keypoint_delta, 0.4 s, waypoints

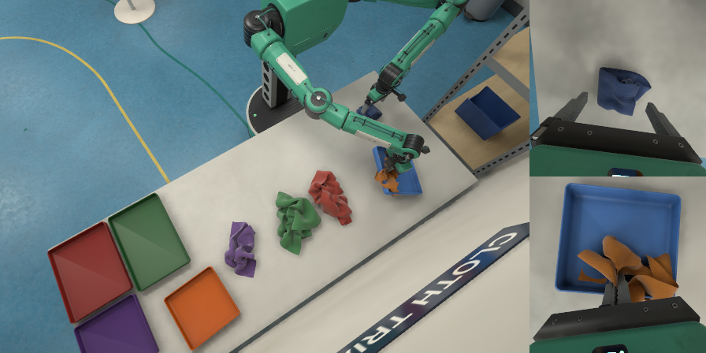R 512 1133 460, -1 100 0, 37 0 -93, 2. L 498 1152 793, 0 100 0, -82 -1 -57, 109. Base. Camera 2015, -1 94 35, 100 1 0

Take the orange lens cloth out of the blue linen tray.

R499499502502501495499501504 B500500500
